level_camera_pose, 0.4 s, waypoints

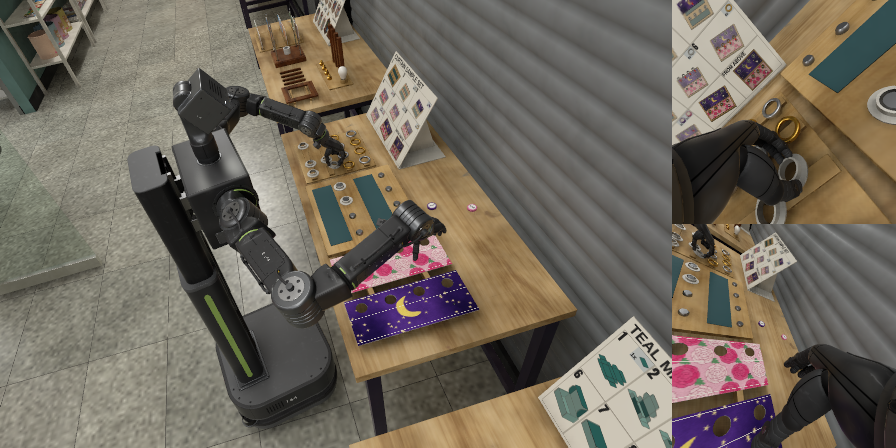R 114 867 784, 0 100 0, 52 0 85, 81, tips 13 -10 103, 18 89 104, 3 89 105, -11 90 102, -24 88 86. L -143 1053 1415, -18 98 -5, -94 -19 -28, 28, tips 13 -19 104, 20 -59 105, 5 -60 105, -8 -34 53, -18 -33 48. Base. Camera 1065, -9 70 71, 99 13 0
R529717446500600500552500585081t500500500i500500500m500500500r500500500l500500500 L464763604482598495406481472028t500500500i500500500m500500500r500500500l500500500 B500500500

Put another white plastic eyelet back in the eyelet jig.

L462763602493600498403493477013t500496499i500501500m500501500
